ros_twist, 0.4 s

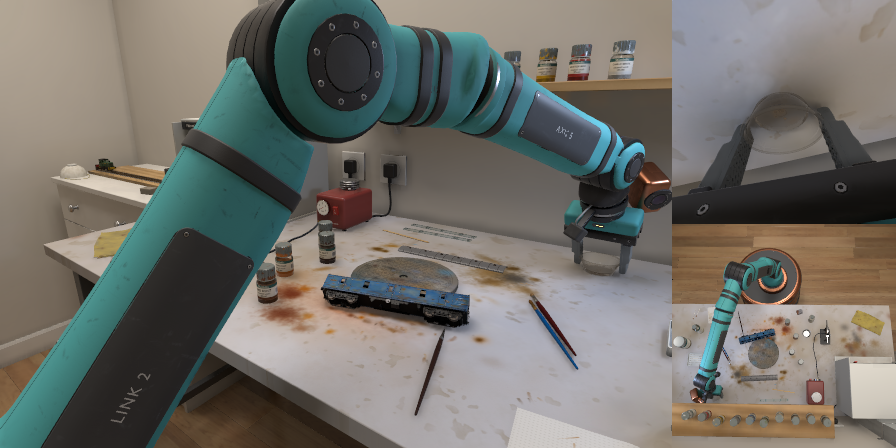R 514 -874 21, 27 -32 -91, 77 64 0, 64. Camera -163 -304 332, 95 -9 -29, -11 -99 -2

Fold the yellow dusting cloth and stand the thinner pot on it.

twist: {linear: {x: -0.036, y: 0.059, z: 0.064}, angular: {x: 0.00, y: 0.00, z: 0.00}}
gripper: {position: 0.062}
